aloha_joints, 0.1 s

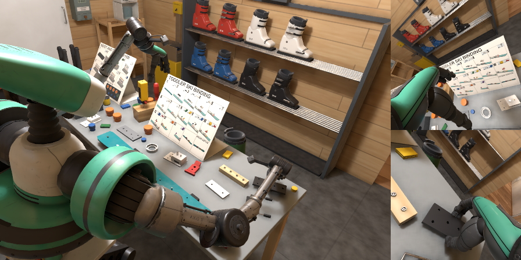R joints 43 43 -17 62 54 -57 -16, 632 -452 27, 4 0 -100, 99 10 4, 47, tips 15 14 124, 24 74 126, 7 77 126, -10 42 57, -22 42 52. L joints 87 7 -32 80 29 -113 33, 591 67 396, 0 0 -100, -100 0 0, 96, tips 15 12 123, 21 -106 124, 4 -106 125, -13 -107 122, -28 -104 102. Torso joints 252. Base. Camera -255 -528 817, 75 37 -55, 47 -88 5
[1.516, 0.117, -0.563, 1.388, 0.498, -1.977, 0.576, 1.00, 0.015, 0.012, 0.123, 0.021, -0.106, 0.124, 0.004, -0.106, 0.125, -0.013, -0.107, 0.122, -0.028, -0.104, 0.102, 0.757, 0.743, -0.292, 1.075, 0.945, -0.989, -0.283, 0.49, 0.015, 0.014, 0.124, 0.024, 0.074, 0.126, 0.007, 0.077, 0.126, -0.010, 0.042, 0.057, -0.022, 0.042, 0.052, 0.252, 0.000, 0.000, 0.000]

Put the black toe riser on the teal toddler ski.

[1.516, 0.117, -0.563, 1.389, 0.498, -1.977, 0.576, 1.00, 0.015, 0.012, 0.123, 0.021, -0.106, 0.124, 0.004, -0.106, 0.125, -0.013, -0.107, 0.122, -0.028, -0.104, 0.102, 0.763, 0.751, -0.290, 1.091, 0.945, -1.007, -0.273, 0.33, 0.015, 0.020, 0.124, 0.024, 0.071, 0.125, 0.007, 0.071, 0.124, -0.010, 0.043, 0.057, -0.021, 0.041, 0.052, 0.252, 0.000, 0.000, 0.000]
